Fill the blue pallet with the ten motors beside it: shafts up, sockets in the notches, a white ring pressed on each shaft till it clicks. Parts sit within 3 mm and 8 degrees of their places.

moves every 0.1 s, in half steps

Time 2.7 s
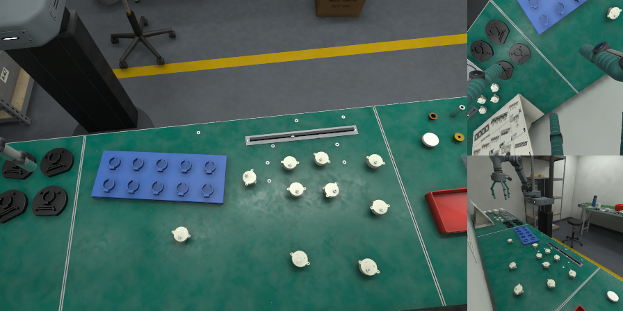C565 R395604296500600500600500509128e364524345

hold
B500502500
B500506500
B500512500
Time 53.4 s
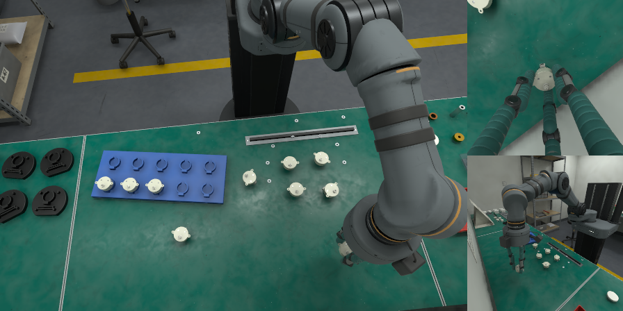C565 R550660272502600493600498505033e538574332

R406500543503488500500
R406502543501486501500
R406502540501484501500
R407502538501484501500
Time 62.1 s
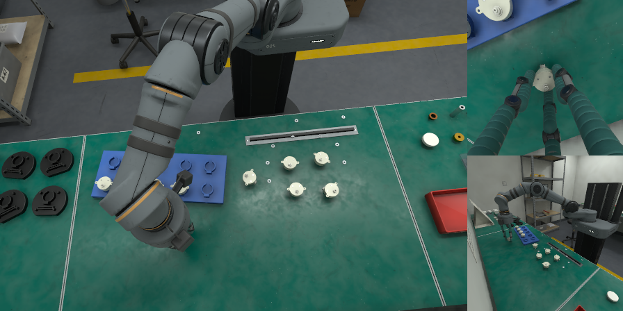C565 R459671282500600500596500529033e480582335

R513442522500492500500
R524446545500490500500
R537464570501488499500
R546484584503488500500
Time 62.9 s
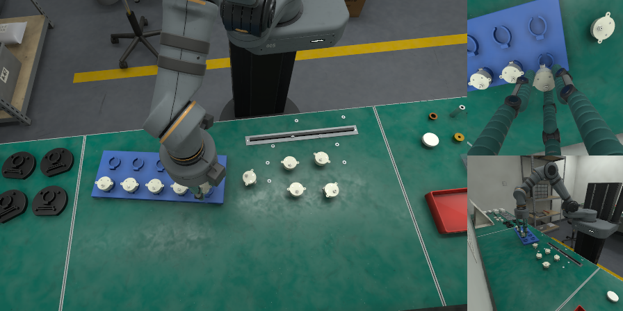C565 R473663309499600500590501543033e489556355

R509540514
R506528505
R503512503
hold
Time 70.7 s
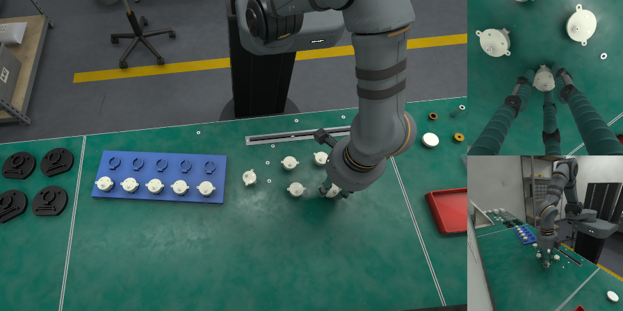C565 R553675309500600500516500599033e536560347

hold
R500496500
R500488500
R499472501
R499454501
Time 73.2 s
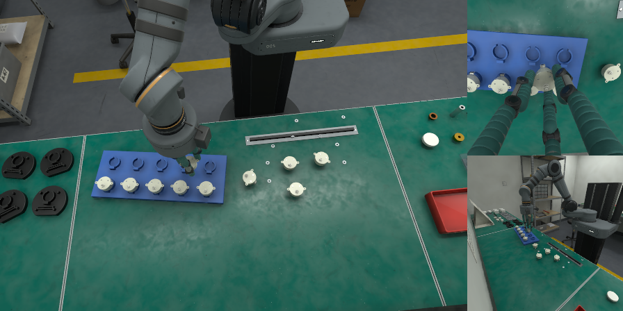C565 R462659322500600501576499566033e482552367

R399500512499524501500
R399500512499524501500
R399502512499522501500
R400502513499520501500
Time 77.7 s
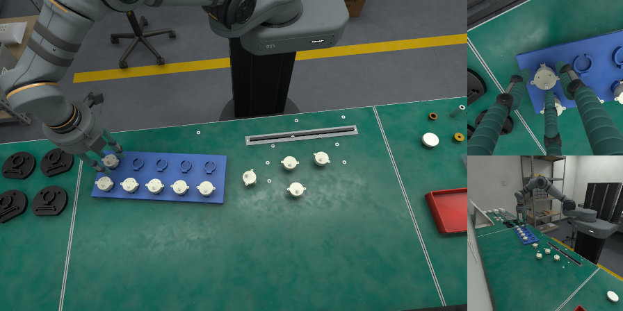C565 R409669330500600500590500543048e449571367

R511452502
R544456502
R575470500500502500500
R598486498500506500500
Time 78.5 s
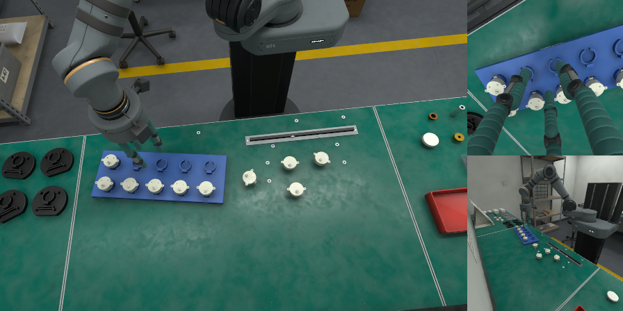C565 R437660331499600499593501537048e470554370

R603500501501514499500
R602500499501514499500
R603502498501514499500
R603504498501514499500
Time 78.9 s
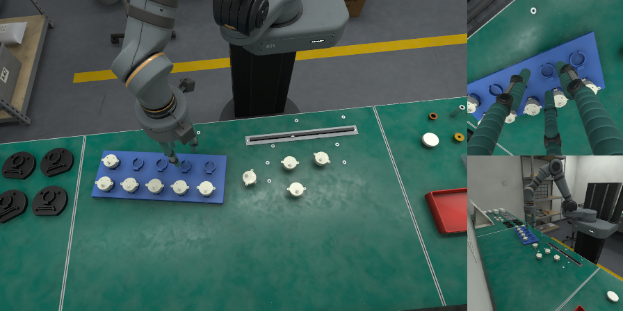C565 R462660331499600499597501526048e484549371

R603504501501514499500
R603502501501514499500
R603502501501516499500e551490505
R605500502501516499500
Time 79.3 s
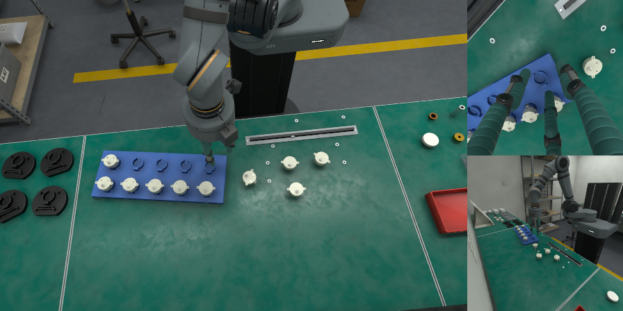C565 R484661331499600500599501515048e497546372

R605500505500514497500
R602500502500514497500
R599502499501514499500
R599502499501512499500
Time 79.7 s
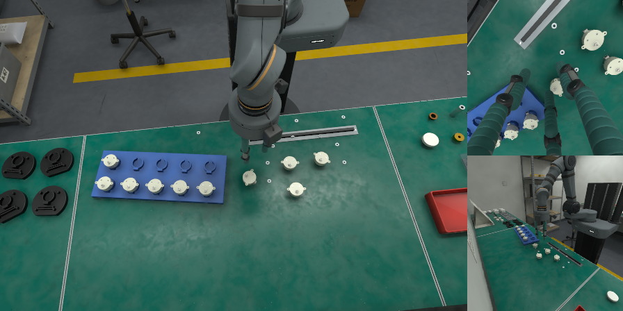C565 R506661331499600500600501504048e509545372

R601502501501512499500
R601502501499512499500
R600502498499510499500
R600502498501506499500
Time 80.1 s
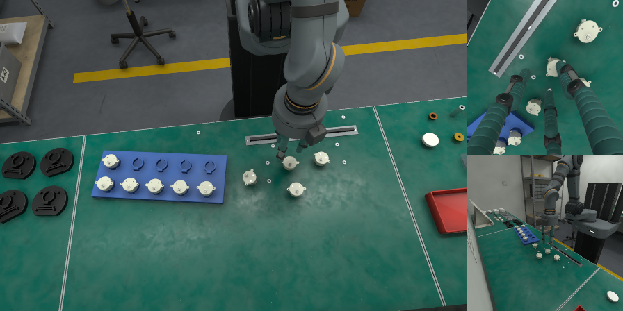C565 R525662332499600500600501496048e522545371

R600504498501504499500
R591518497
R574534498499502499500
R545548497
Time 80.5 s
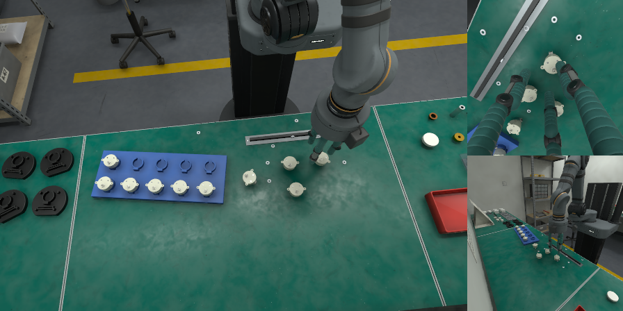C565 R547666331499600500600501493048e534547367

R520552499
R504542498
R499526499
R499512499
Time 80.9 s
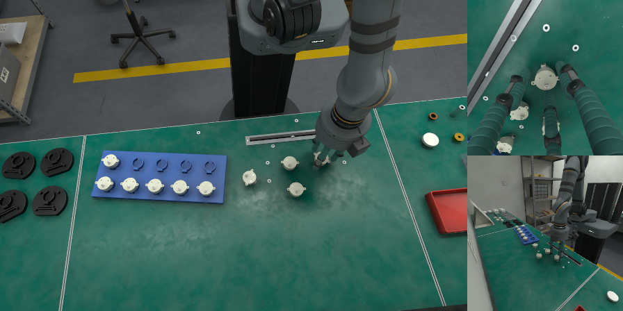C565 R549674331499600500600501493048e539550360

hold
hold
hold
R500502500
R501504499500500500479
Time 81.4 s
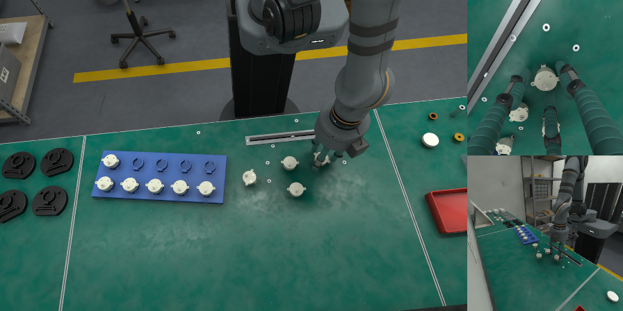C565 R549675331500600500600500493048e539551359

hold
hold
R500500500
hold
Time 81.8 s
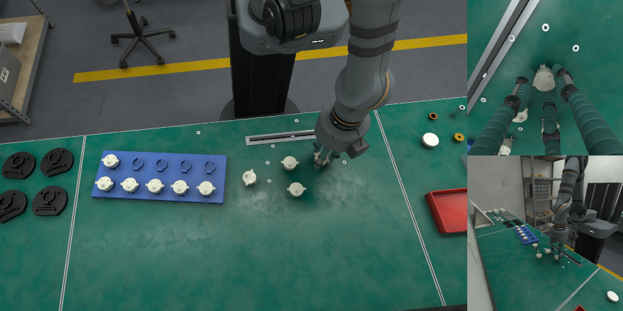C565 R550675331500600500600500493034e539551359

hold
hold
R500500500500498500493
R500500500500498500504
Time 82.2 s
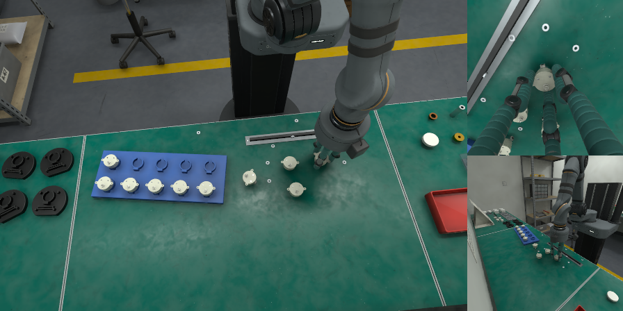C565 R550675331500600500600500493033e539551359

hold
hold
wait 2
R500494500
R500482500
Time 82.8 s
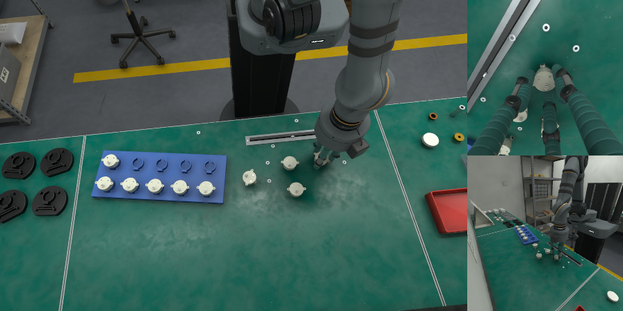C565 R550675331500600500600500493033e539551359

R500464500
R496448502
R482436503
R465434501
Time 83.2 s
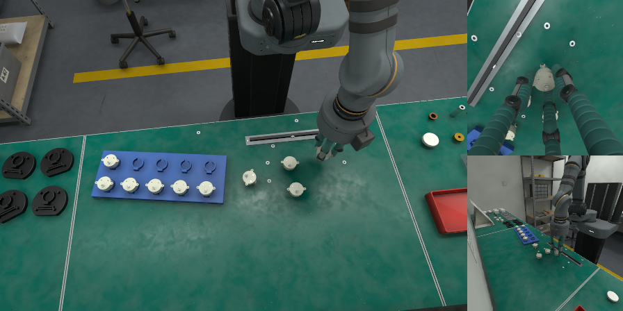C565 R548665331500600499600500494033e534546368

R438456501503498500500
R414482501503494500500
R398496498500490500500
R394496497500488500500
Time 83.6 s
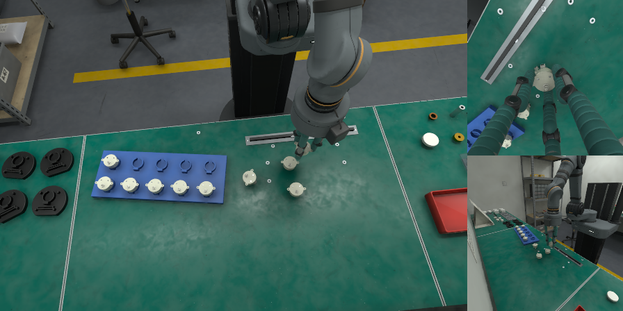C565 R531659331500600500600500498033e523544373

R395498498501488501500
R398500498500486503500
R399502499500484503500
R399502499499484501500
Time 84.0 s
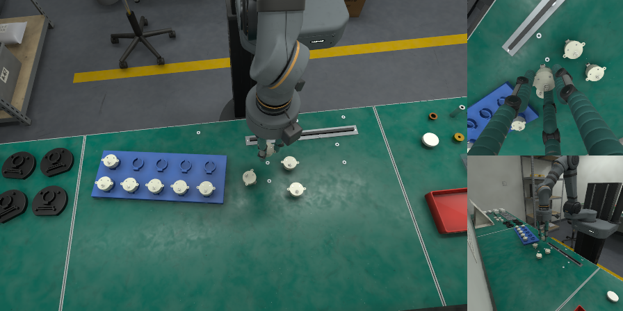C565 R512658330500600500600500507033e511544373

R398502498500484500500
R398502498499482501500
R399502499500482503500
R399500499500482503500
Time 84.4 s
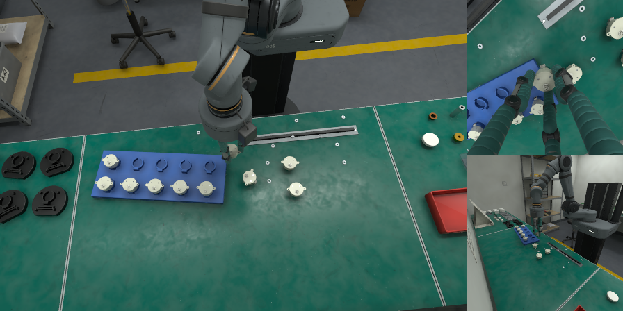C565 R488659330500600500598500521033e498546372

R397498499500484500500
R397500499500484500500
R398500501499484501500
R399498499499484501500
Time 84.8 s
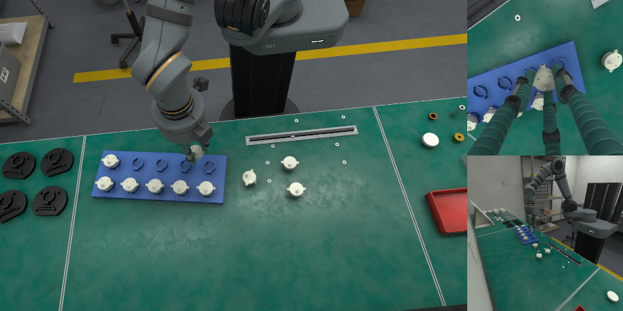C565 R468659329501600500595499532033e485549371

R399498499499486501500
R401498501499488501500
R402498499499490501500
R402500499500492503500
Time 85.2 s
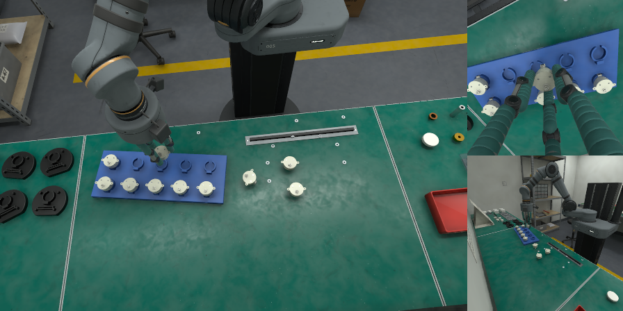C565 R447658329501600500591499541033e472553370

R402506499
R412516497499498501500
R442534499
R472546502
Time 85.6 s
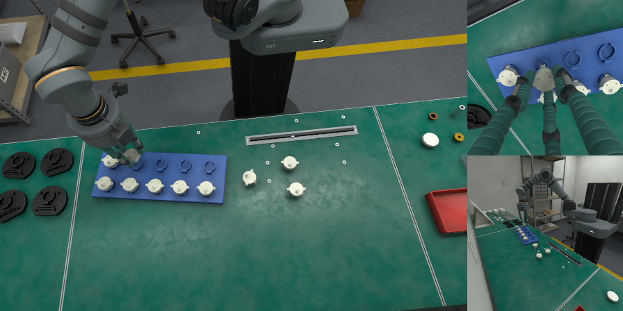C565 R427662329501600500590499544033e461561368

R492540501
R499526499
R501512499
hold
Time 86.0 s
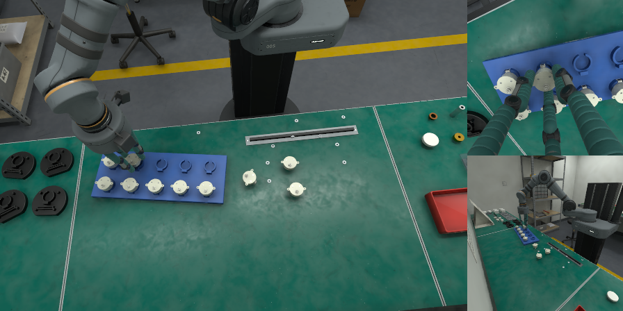C565 R425668329500600500590500544033e459563366

hold
hold
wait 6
R501502501
R501502501500502500500
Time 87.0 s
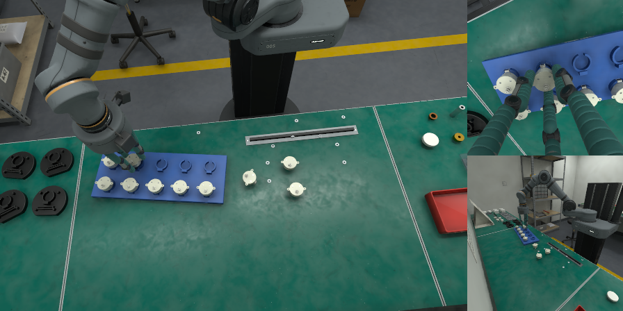C565 R426668329500600500590500544033e459563366

R501502501
R503504500
R501506499
R500506500
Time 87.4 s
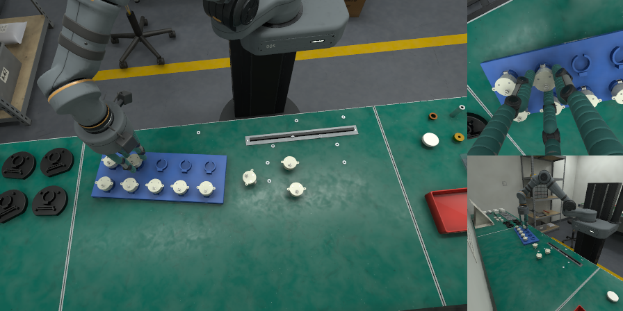C565 R426669329500600500590500543033e459563366

R500506500
R500510500
R500510500
R500508500
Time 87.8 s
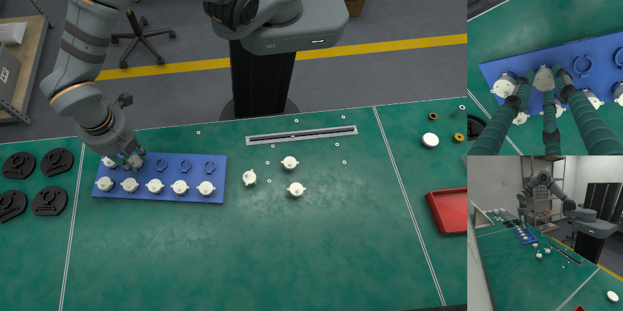C565 R426671329500600500590500544033e458564365

hold
hold
R500500500500500500515
hold
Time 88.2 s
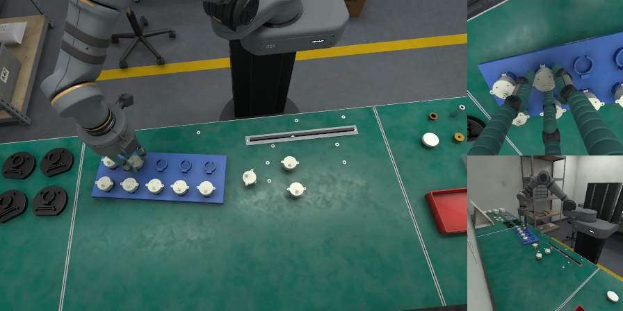C565 R426671329500600500590500543033e458564365

R501500501
hold
hold
hold
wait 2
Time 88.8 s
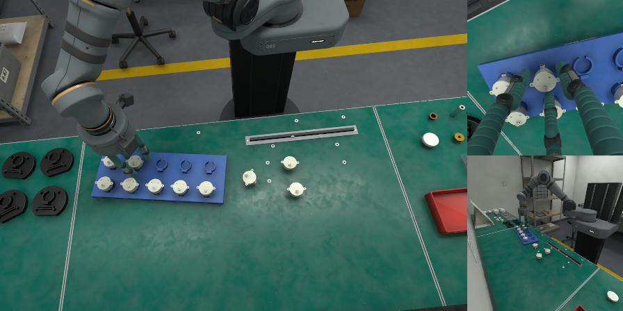C565 R426671329500600500590500544048e458564365

R500494500
R501482499
R501466501
R509454502
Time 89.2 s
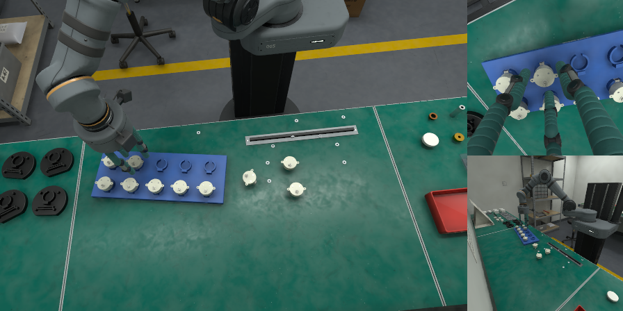C565 R426666329499600500590501543048e460562367

R536454502
R567466500
R591482497
R599494497
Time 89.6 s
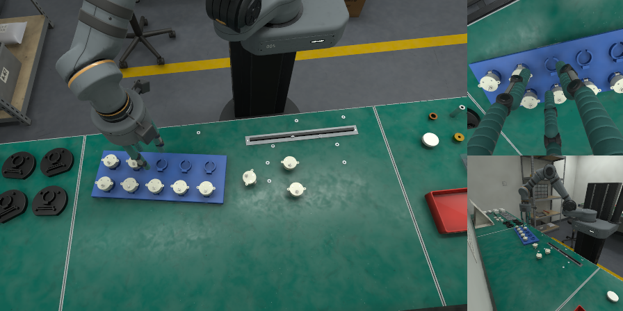C565 R439660329499600499590501544048e469555370

R600500498
R600502498
R600502498
R599502497
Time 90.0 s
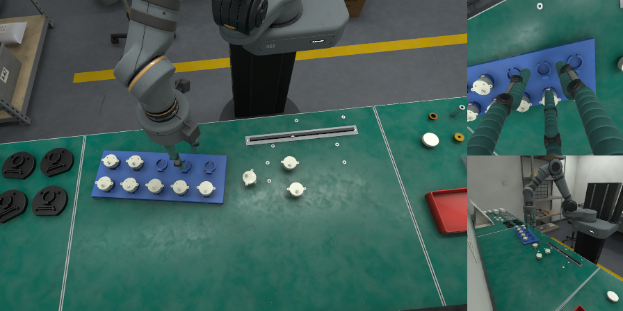C565 R463660329499600499590501543048e482550370

R600502495
R600504498
R598504498
R596504497
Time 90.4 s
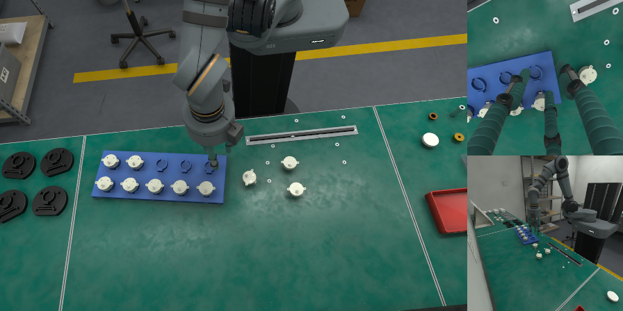C565 R484661328499600499590501543048e494547370

R597502495
R599502497
R600502498
R602504499
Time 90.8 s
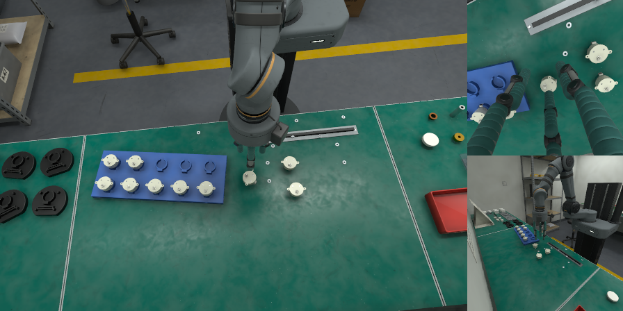C565 R505662328499600500590501543048e506546370

R602504499
R599506499
R586520499
R571538498
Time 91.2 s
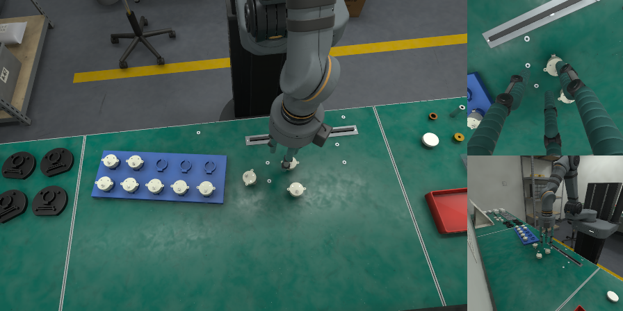C565 R525665328499600500590501543048e519546367

R542550497
R515552498
R501540499
R497526500
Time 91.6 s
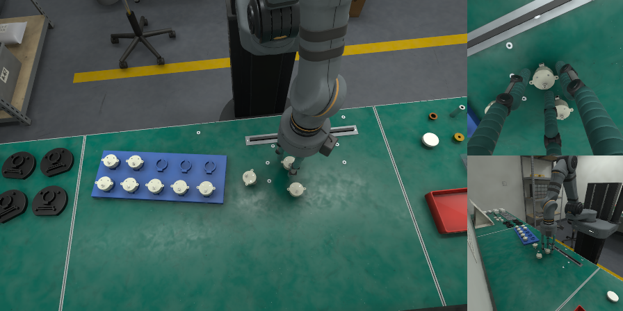C565 R529675328499600500590501543048e523550358

hold
R500502500
hold
hold
R499498501
